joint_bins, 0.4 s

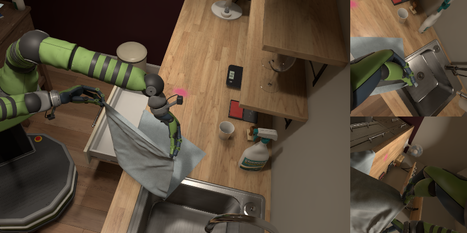R joints -20 65 46 109 -15 -37 -131, 435 422 1155, 74 67 -5, -67 74 0, 0, tips 13 30 146, 23 41 143, 6 44 145. L joints -19 47 -77 75 51 53 76, 764 540 1164, 74 -34 -58, 24 -67 70, 0, tips 12 -34 146, 23 -38 142, 5 -44 145. Torso joints 524. Camera 1200 161 2098, -48 40 -79, 54 84 10

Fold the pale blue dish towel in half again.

104 164 119 96 124 119 123 0 129 137 125 126 123 125 128 126 127 160 136 141 121 130 120 101 1 128 128 128 128 128 128 128 128 128 128
